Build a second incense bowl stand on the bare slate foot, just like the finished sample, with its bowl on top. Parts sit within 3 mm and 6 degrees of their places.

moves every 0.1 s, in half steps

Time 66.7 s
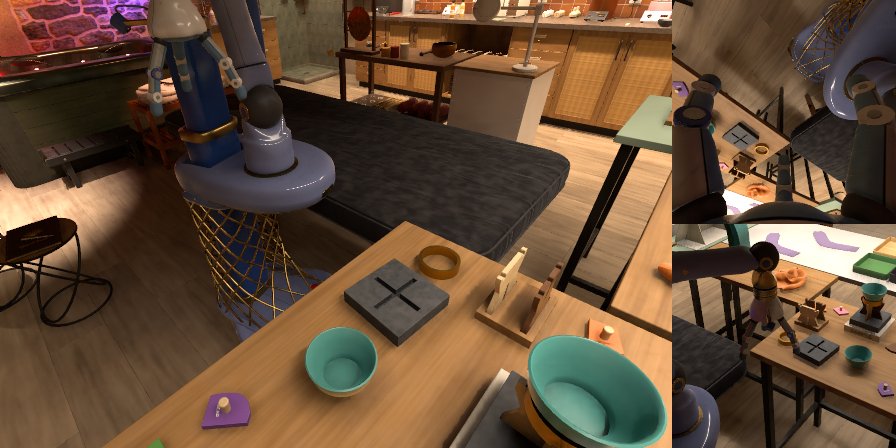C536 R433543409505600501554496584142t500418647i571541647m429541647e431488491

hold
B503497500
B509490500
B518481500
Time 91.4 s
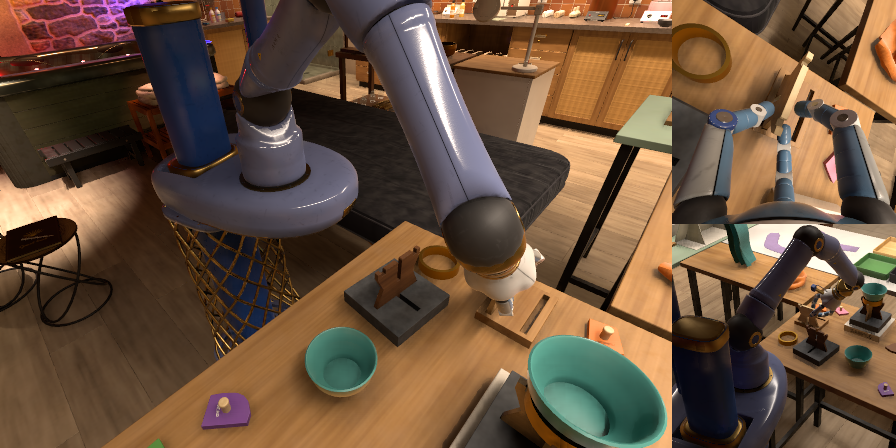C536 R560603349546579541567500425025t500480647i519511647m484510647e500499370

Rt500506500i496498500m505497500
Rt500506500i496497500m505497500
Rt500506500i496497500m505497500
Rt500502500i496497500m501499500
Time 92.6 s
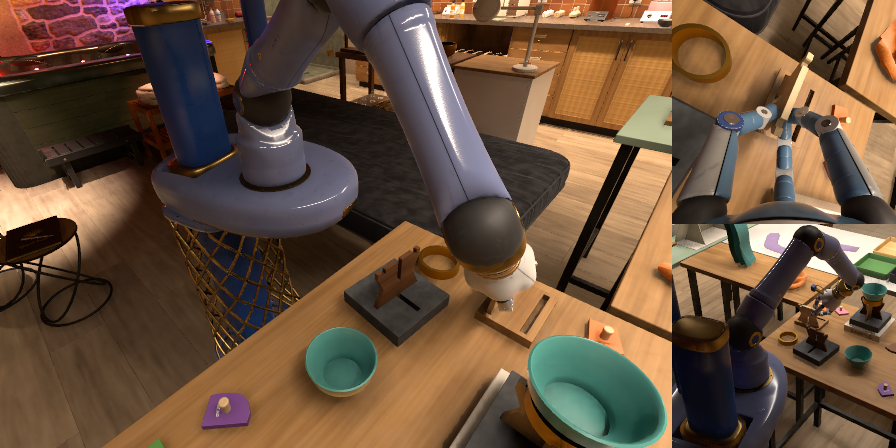C536 R560603349546579541567500425004t500486646i505505646m493505645e500499370

Ri482486485m519488487
Rm520488485
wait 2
R498496500
R498492500
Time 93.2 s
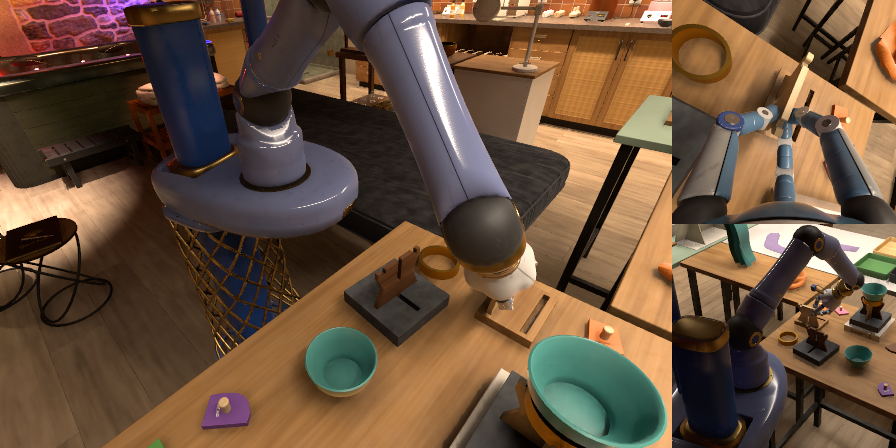C536 R560602349546579541567500425003t500486646i505505645m494505645e500499370

R500490500
R502488500
R500484500i483485485
R500480498
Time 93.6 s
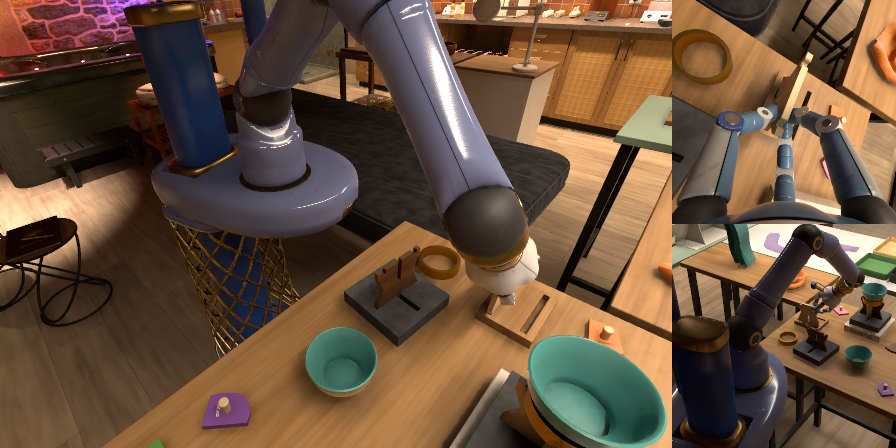C536 R560599349546579541566500425003t500486646i505504645m495505644e499498371

R498476500
R498472502
R498468500
R500464498
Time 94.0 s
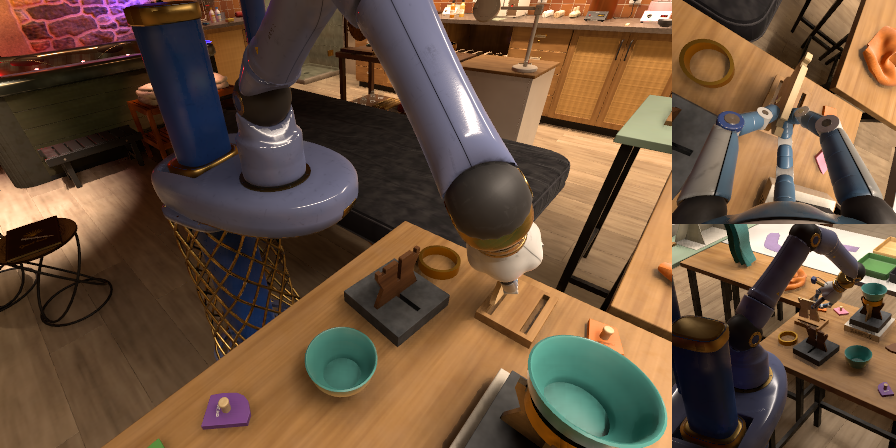C536 R560593349546579541566500425003t500486646i505504645m495505644e498495373

R500462500i484485486
R500462502
R500476502
hold
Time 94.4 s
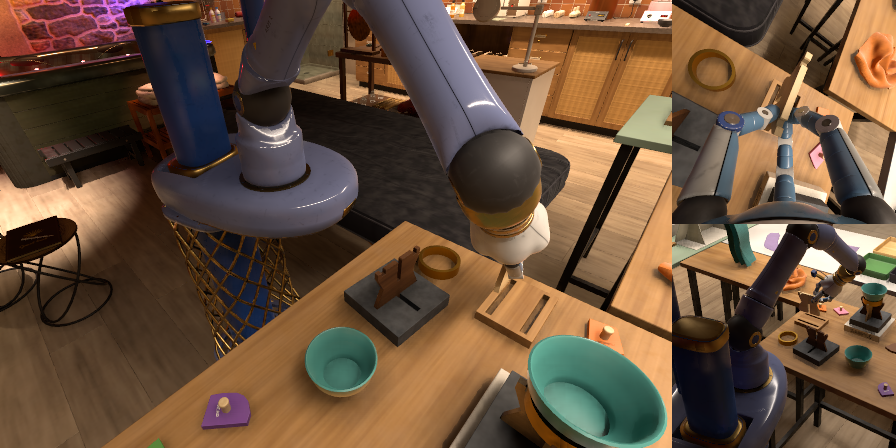C536 R560587349546579541566500425003t500486646i505504645m495505644e497491375

hold
hold
R500496500
R500490500500498500500t499520489i484484486
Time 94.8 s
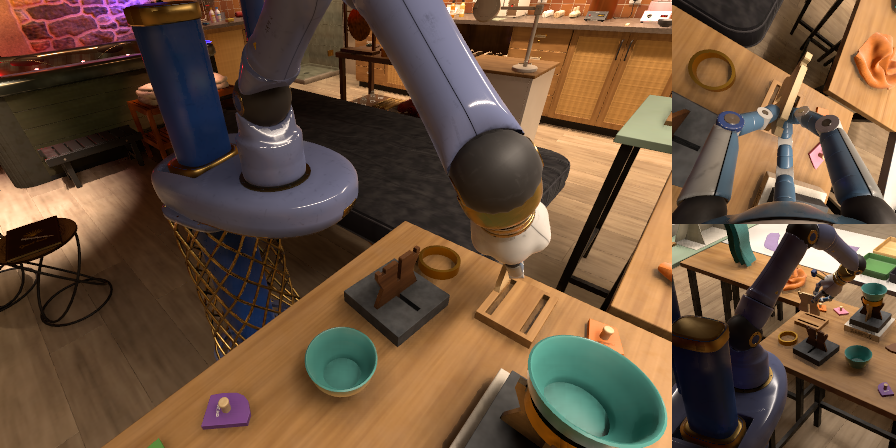C536 R560586349545579541567500425003t500486646i505504645m495505644e497491375

R500486500500486500500
R500486500502476500500
R498484498502470502500
R496480498500468502500
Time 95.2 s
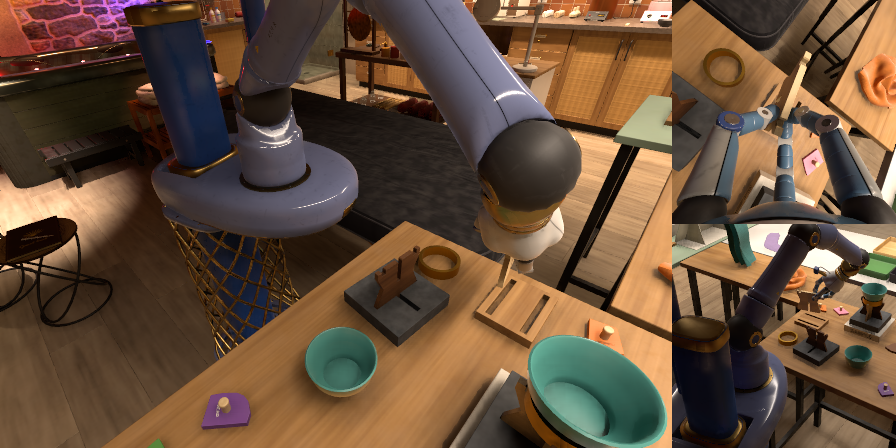C536 R559583349537579549579501438003t500486646i506504645m495505644e498494373

R492478502500468500500
R488476502502466500500t499520488i485483486
R482476501502466502500
R478474501502468502500
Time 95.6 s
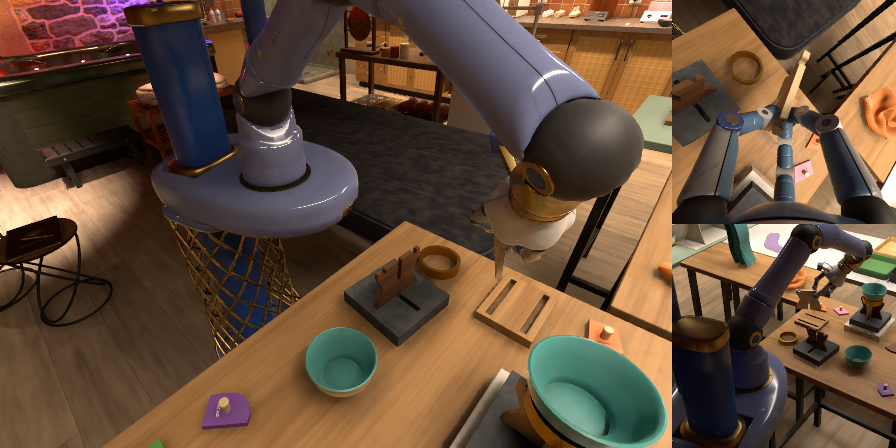C536 R555578349523579557592502460003t500486646i506504645m495505644e500497371

R474474503502468500500
R472472503502468500500
R468474503502468502500
R466478505502468502500t499520489m518488486
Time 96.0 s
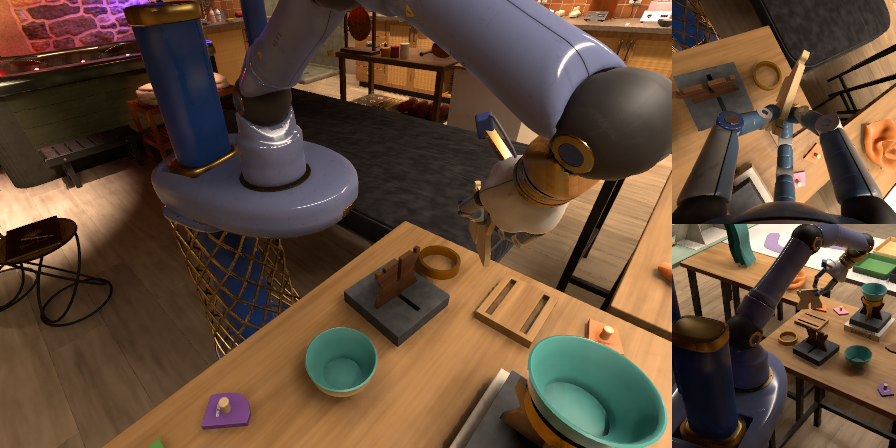C536 R548572350509579561598503482003t500486646i506504645m495505644e500498371

R462484505502468502500t499520489i485483487
R460486503500466502500t499520489
R458488502500466502500t499521488
R458490502502468502500t499521488
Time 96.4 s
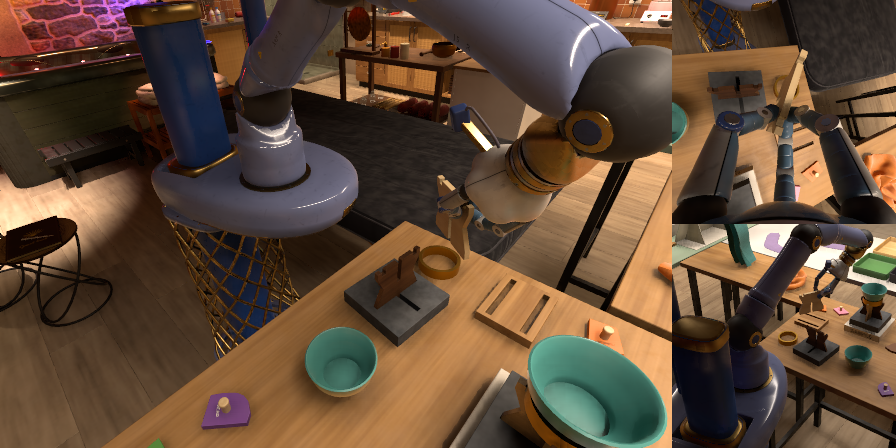C536 R538569350493578562600504507003t500486646i507503646m496505644e500497371

R456496502502468502500t499521488
R458500502502466502500t499521488
R462504505502466502500t499521488e506494512
R466508505500468502500t499521488e507492514
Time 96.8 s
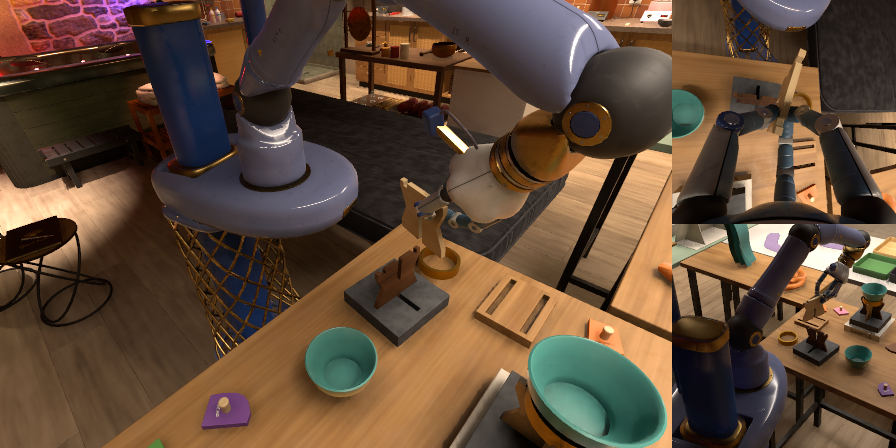C536 R529570351478578559595504531003t500486646i507503646m496505644e500496373

R474510505500468502500t499521488
R480512505500468502500t499521488
R486516503500468502500t499521488
R492518502500470502500t499521488
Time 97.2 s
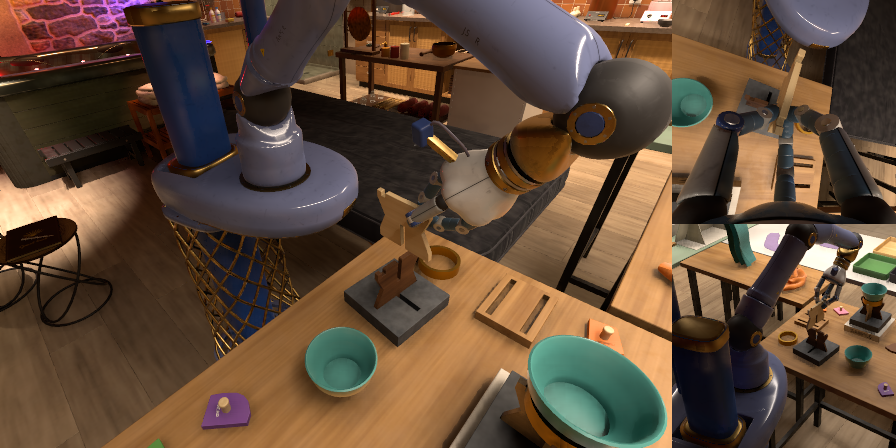C536 R524572351466577553587505550003t500486646i507503646m496505644e502495375

R494518500500480500500t499521488
R496516498500492500500t499521488
R496514498t498521488
R498512498t498521488
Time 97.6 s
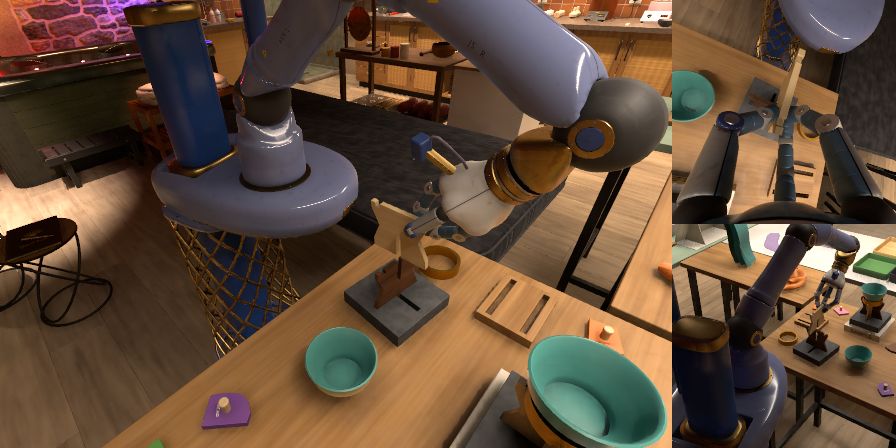C536 R523576350461577550582505557003t500486646i507503646m496505644e503496375

Rt498521488
R500502500t498521488
Rt498521488
Rt498521488
Rt498521488
R502500500498502502500t498521488i485484487
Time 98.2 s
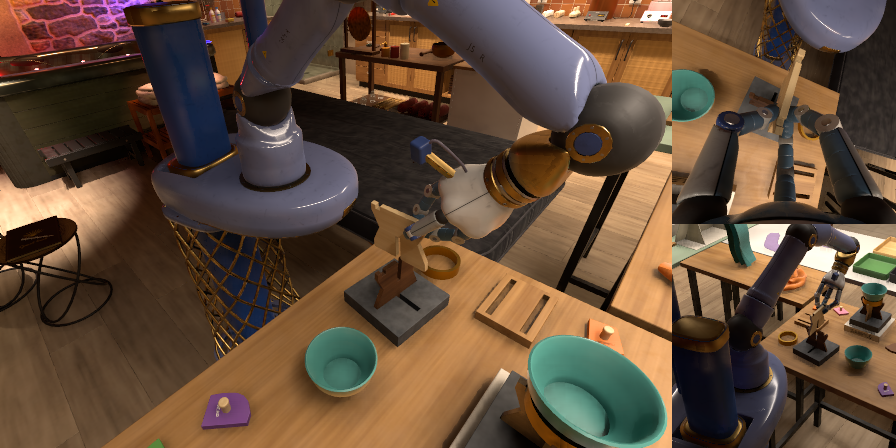C536 R523577350461577550582505557003t500486646i507503646m496505644e503497375

R502500500498504506500t498521488
R502500500498506506500t498521488
R502502498498506506500t498521488
R502500498498506506500t498521488
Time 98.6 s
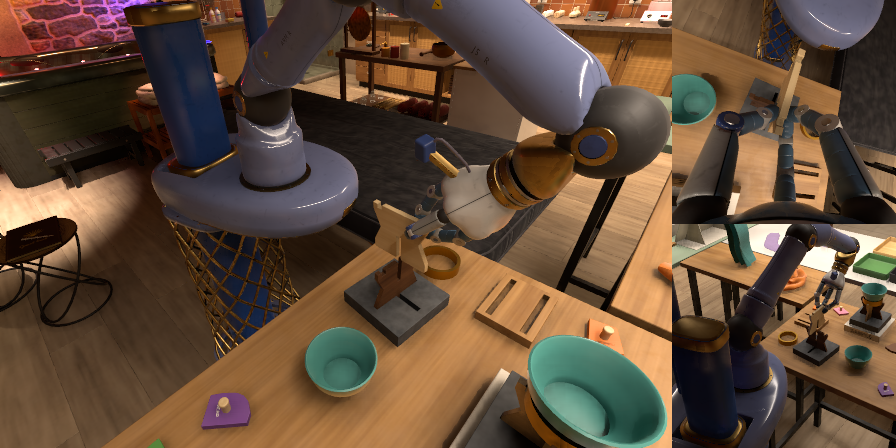C536 R524577350460577550584509554003t500486646i507503646m496505644e504498374

R502500500498506506500t498521488
R500500500496506506500t498521488
R500500500496506506500t498521488
Rt498521487
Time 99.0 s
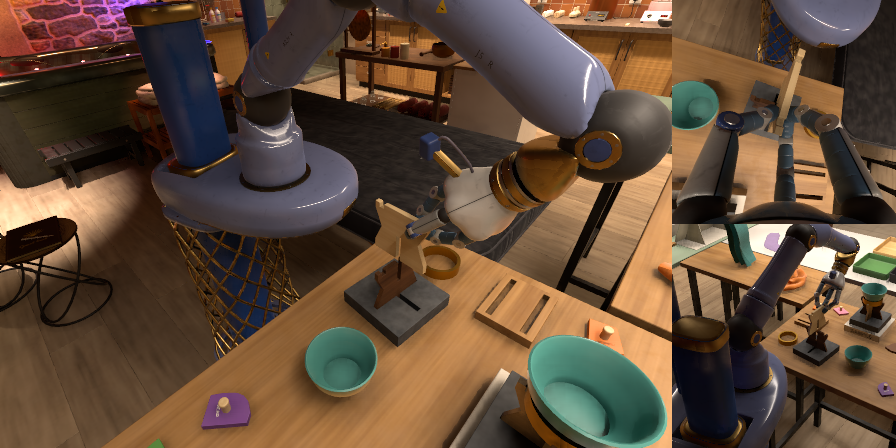C536 R524577350458576550586514550003t500486646i507503646m496505644e505499374

Rt498521487
R500500500t498521487
Rt498521488
Rt498521488
R498500500t498521488
R498502500502502500500t498521488
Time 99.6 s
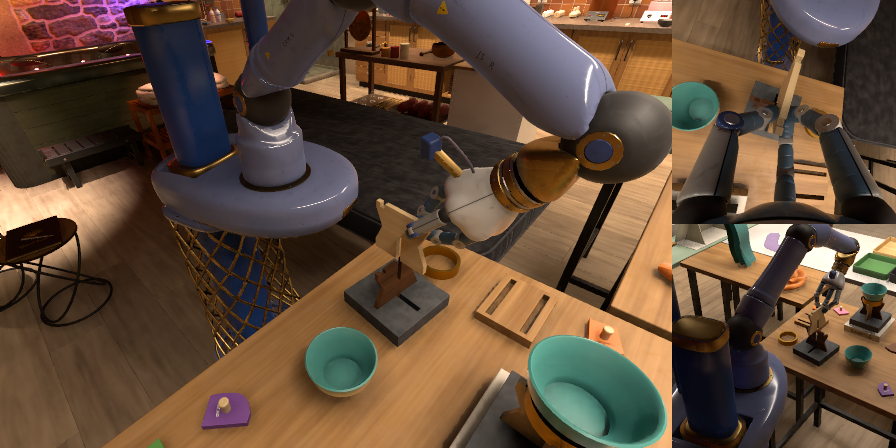C536 R524577350458576550586515549003t500486646i507503646m496505644e505499374

R498506500t498521487
R498512500t498521487
R498516500t498521487
R498520500t498521487
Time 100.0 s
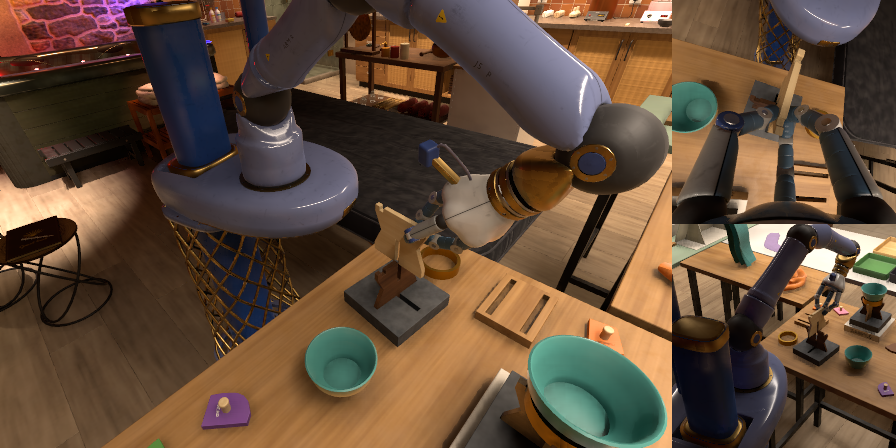C536 R524580350459575551586514549003t500486646i507503646m496505644e506500373

R498524502t498521487
R498526502t498521487
R500526500t498521487
R502524498t498521487i485485487
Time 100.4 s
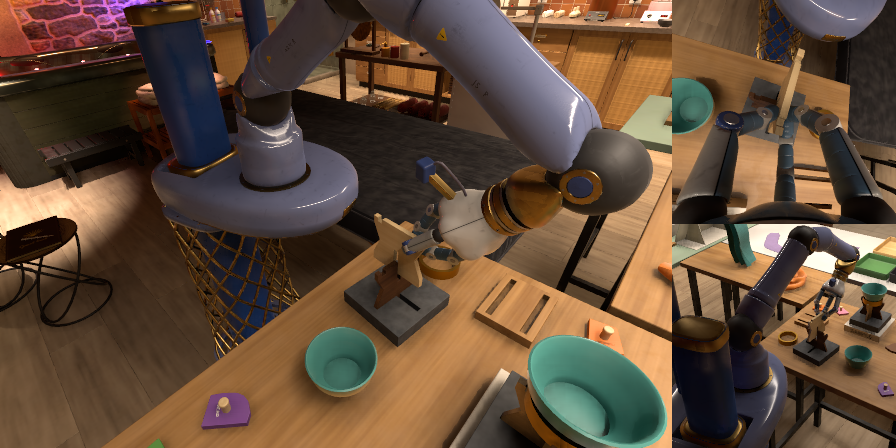C536 R523585351459575551586514549003t500486646i507503646m497505644e507502372

R502520500t498521487
R500514500t498521487
Rt498521487
Rt498521488
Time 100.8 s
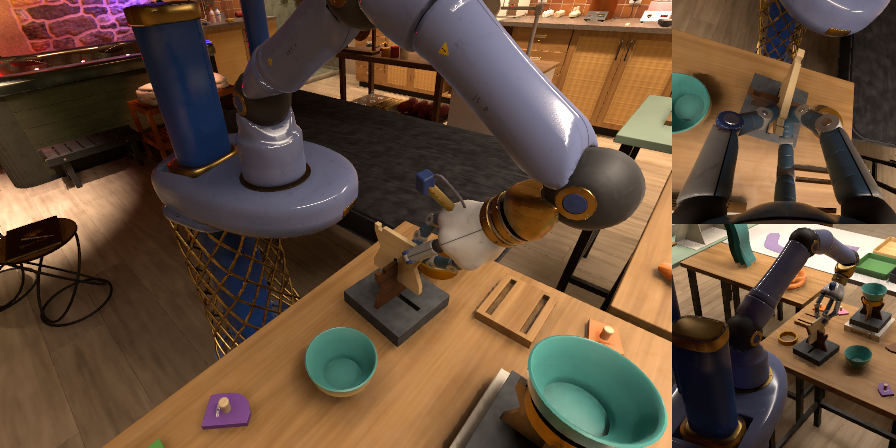C536 R524589350459575551586514549003t500486646i507503646m497505644e507503371

Rt498521488
Rt498521488
R500500500t498521487
R500502500t498521487
R502502500498502500500t498521488
R502502500t498521488i485485488
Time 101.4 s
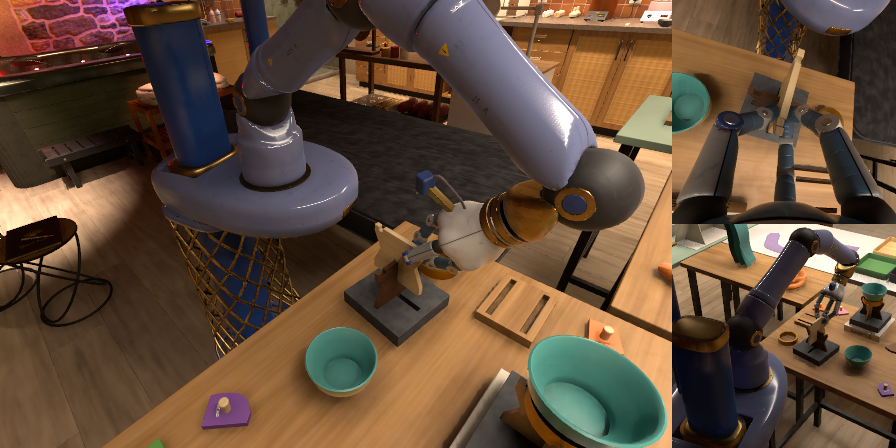C536 R524589350459576551586514548003t500486646i507503646m497505644e507503372

R500504500t498521488
R500506500t498521488
R500508500t498521487
R500510502t498521487
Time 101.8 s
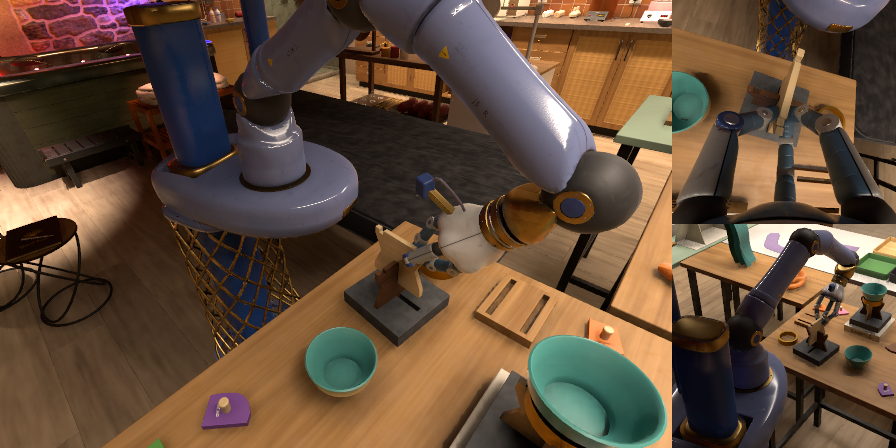C536 R524590350459576551587515548003t500486646i507503646m497505644e508504371

R500510502t498521487
R500512500t498521488
R500514500t498521488
R500516500t498521488
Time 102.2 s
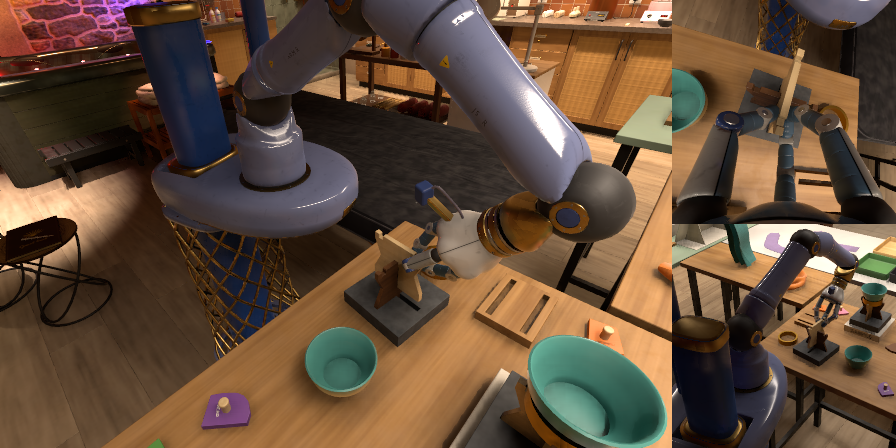C536 R524593350459576551587515548003t500486646i507503646m497505644e508505371

R500516502t498521488
R500512502t498521488
R498510500t498521487
R498508498t498521487
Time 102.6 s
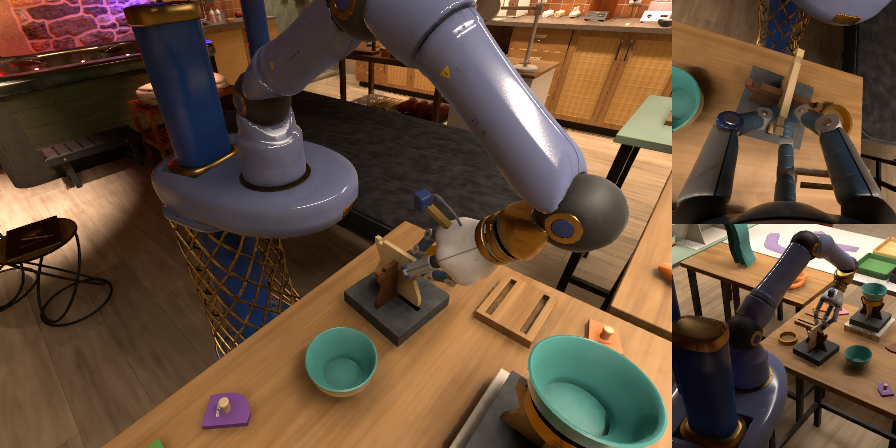C536 R524596351459576551587515548003t500486646i507503646m497505644e509507370

Rt498521487
R500502500t498521487
R500500500t498521488
Rt498521488
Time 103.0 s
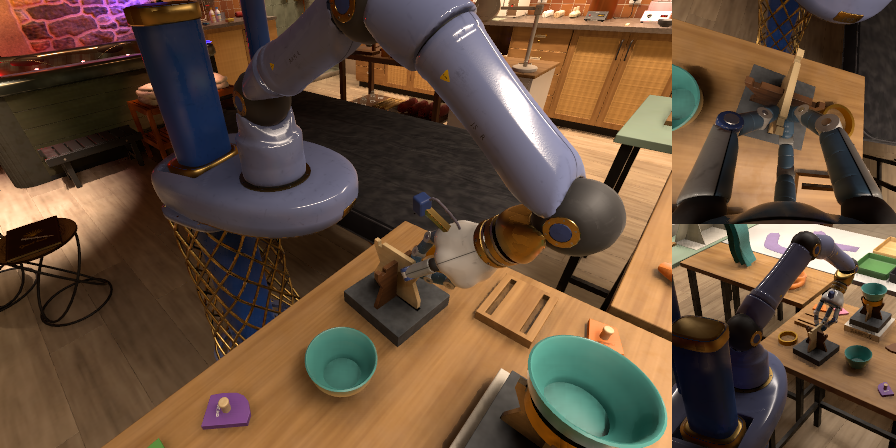C536 R524597350459576551587515548003t500486646i507503646m497505644e509507370

Rt498521487
Rt498521487
R502500498502500502500t498521487
R502502498t498521487
R502504498t498521487
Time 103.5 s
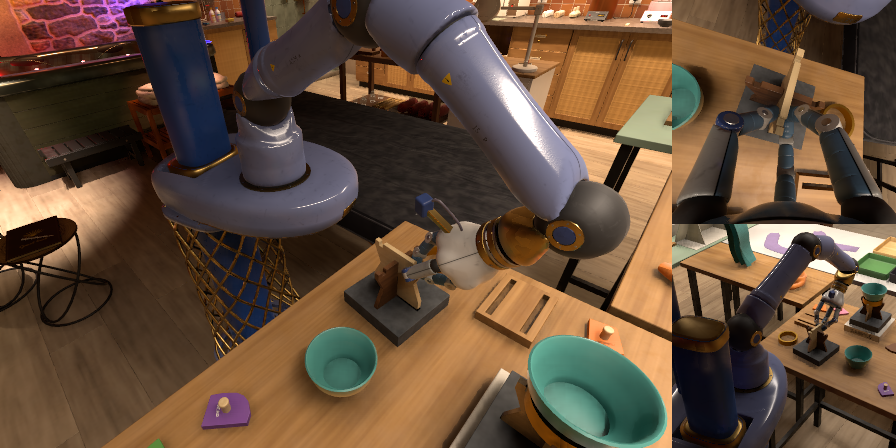C536 R524597350459575551586515548003t500486646i507503646m497505644e509508369

R500506498t498521487
R500506500t498521487
R500506500t498521487
R500504500t498521487
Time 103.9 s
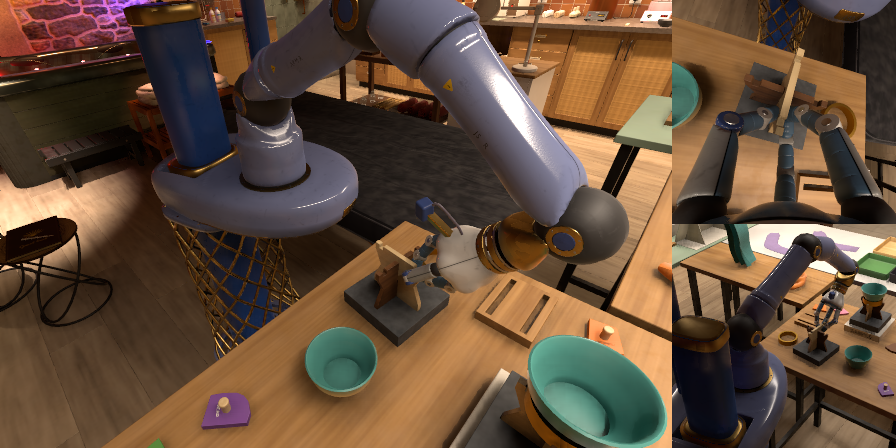C536 R524598350458575551586515548003t500486646i507503646m497505644e509509369

R500504500t498521487
Rt498521487
Rt498521487i485486488
Rt498521487
Rt498521487
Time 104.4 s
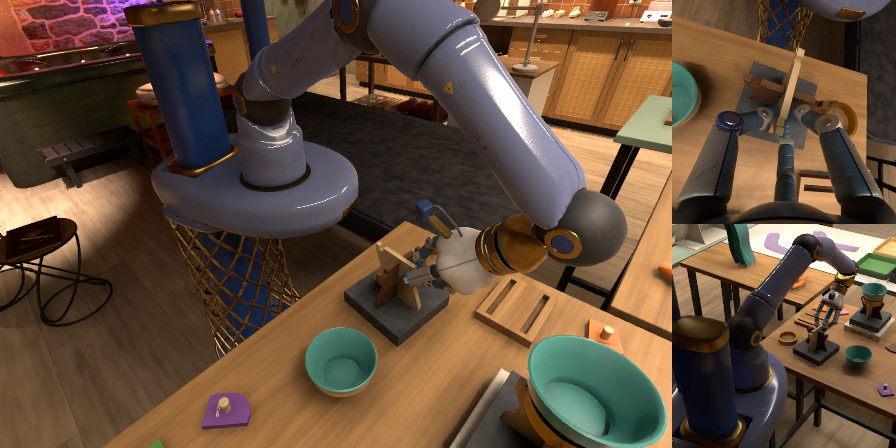C536 R524599350458575551586515548003t500486646i507503646m497505644e510510369

Rt498521487
R500502498t498521487
R500502498500502498500t498521487
R500502500t498521487
R498502502498502498500t498521487
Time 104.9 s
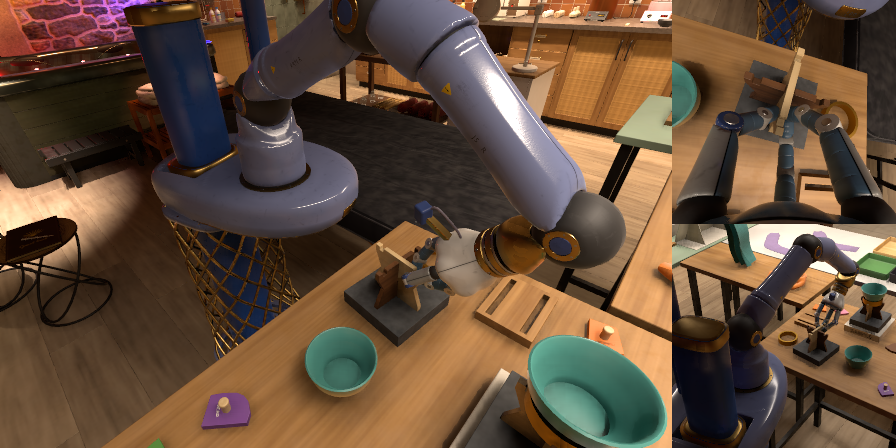C536 R524599350460575552587514547003t500486646i507503646m497505644e509510369

R498504502t498521487
R498504500t498521487
R500504500t498521487
Rt498521487
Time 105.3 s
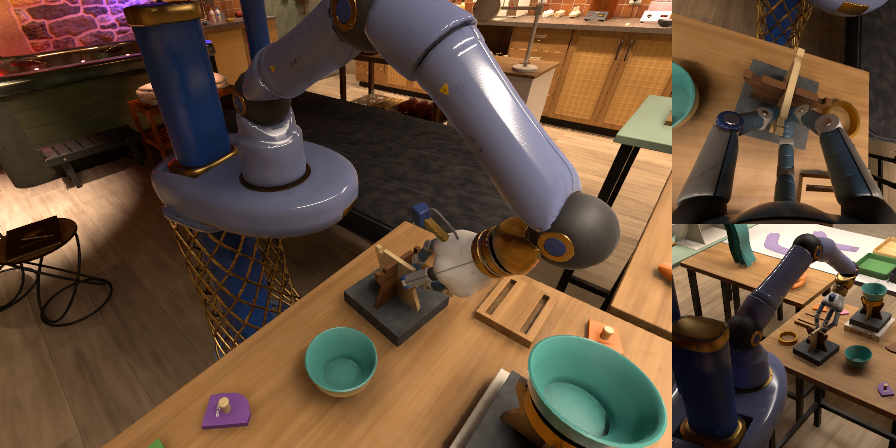C536 R524600350460576551587514547003t500486646i507503646m497505644e509509369

R500502500t498521487
Rt498521487
R500500500t498521487
Rt498521487
Rt498516491i488490492m513490490
Rt499506497i496496497m504496497
Rt500499500i501500500m499500500
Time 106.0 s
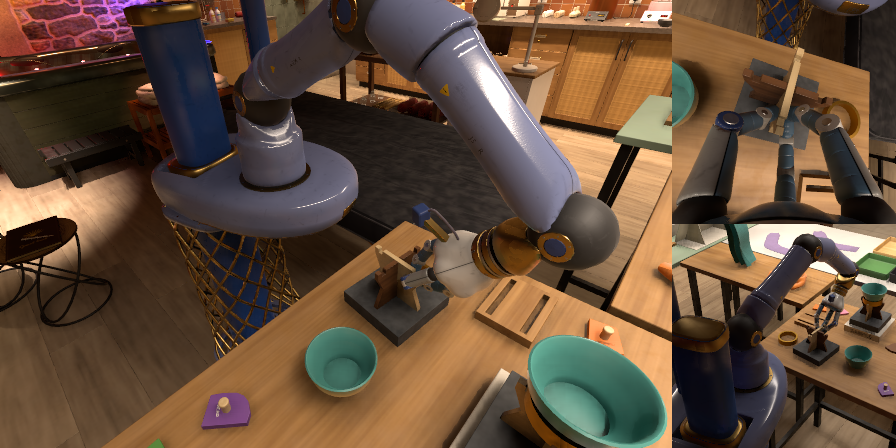C536 R524601350460576551587514547005t500485646i508504647m496506644e509509369

Rt500499500i501500500m499501500
Rt500499500i501501500m498501500
Rt500499500i501501500m498501500
Rt500496499i505503499m493502500
Rt500494500i507504500m490503502
Rt500496500i506504500m490502502
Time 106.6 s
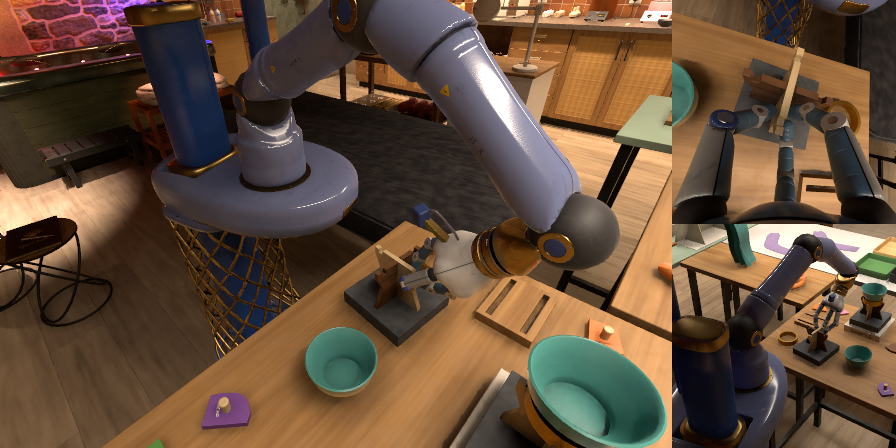C536 R524601350460576551587514547016t500480646i513507646m490509645e509509369

Rt500500501m494501502
Rt500499500i504503500m495502501
R504498500t500499500
R506498498t500498500i503502500m496501500
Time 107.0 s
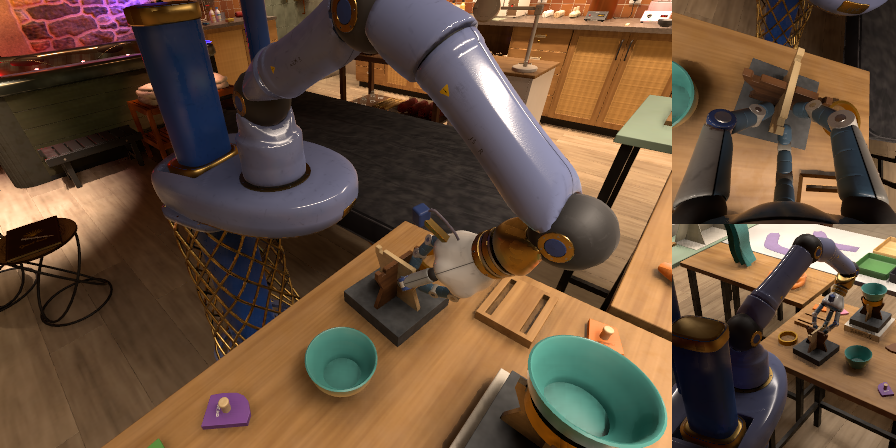C536 R524601350460576551587514547026t500478646i518510646m483511647e509510369

R506496496t500497500i504502500m496502500
R504494492m497501500
R506488490t500495500i505503500m495503500
R508480488t500497500i502502500m497501500
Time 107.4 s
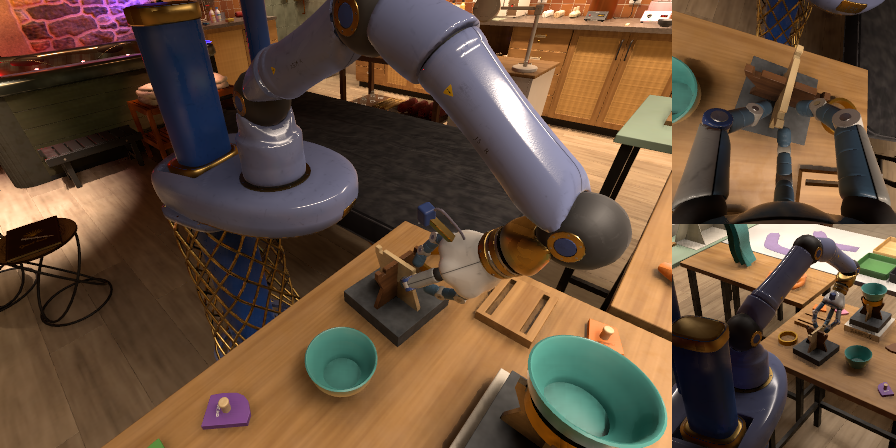C536 R526599349460576551587514547034t500475646i522512646m479513647e510510368

R510470486t500494500i505503500m495503500
R510462486t500497500i503501500m497501500
R510456488t500494500i506503500m494503500
R506458490
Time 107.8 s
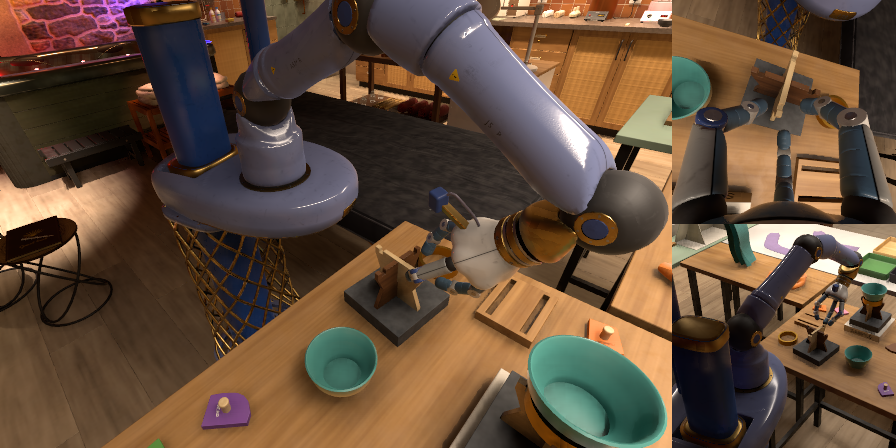C536 R528591346460576551587514547045t500469646i526515646m474515647e509510368

R504472494m497502500
hold
hold
hold
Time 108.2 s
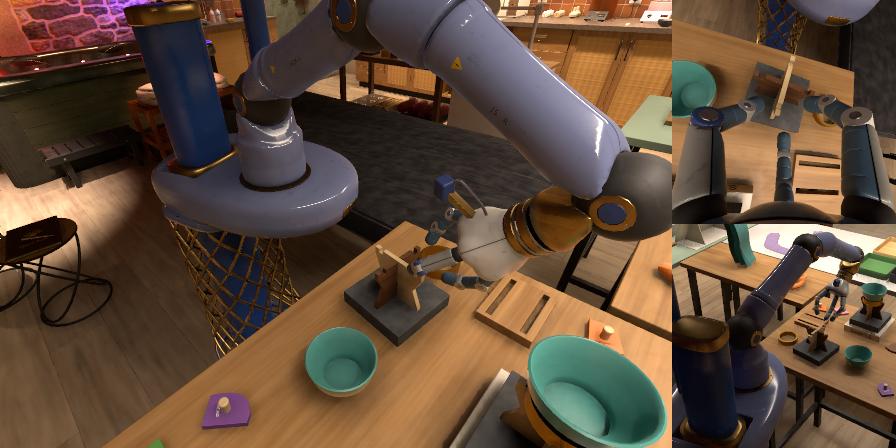C536 R528588345460576551587514547052t500466646i529517646m471517647e509509369

R502492502492506496500t500494500i505503500m495503500
R506486504484514493500t500489500i510506500m490506500
R508482508480516491500t500484500i514508500m486508500
R510482510478516491500t500483500i515509500m484509500
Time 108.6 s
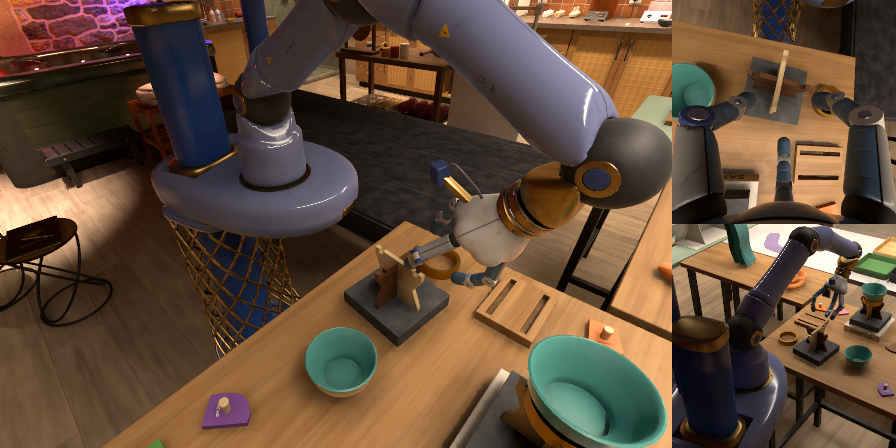C536 R530586346469583545592515537077t500453647i540523647m460523647e507502372

R511480518478518491500t500486500i513507500m487508500
R511478526480518489500i508505500
R515476535480516489500
R519478541478516491500
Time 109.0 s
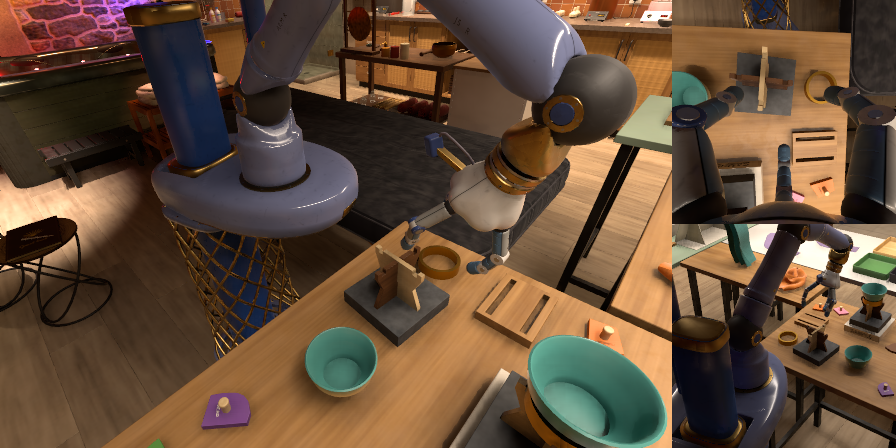C536 R533582352480592535597513522100t500442647i550529647m450529647e502490381

R520484549478516491500
R518488557480518491500
R516496565480518491500
R516506567480516491500
